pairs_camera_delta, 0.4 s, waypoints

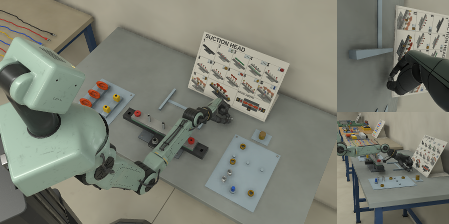R 279 26 1572, 78 42 47, 9 -81 58, 4, tips 20 39 148, 22 72 150, 8 52 81, -13 49 72. Base. Camera 1326, -4 -59 -81

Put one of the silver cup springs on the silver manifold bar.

position x=-34 y=-33 z=-52 rotation rx=+2.9 ry=-10.6 rz=+9.6 grip=-4 thumb thumb_x=+2 thumb_y=+14 thumb_z=-3 index index_x=+1 index_y=-15 index_z=-4 middle middle_x=+0 middle_y=+1 middle_z=-4 ring ring_x=+0 ring_y=+2 ring_z=-4 | base forward=+0 left=+0 turn_left=+0.0
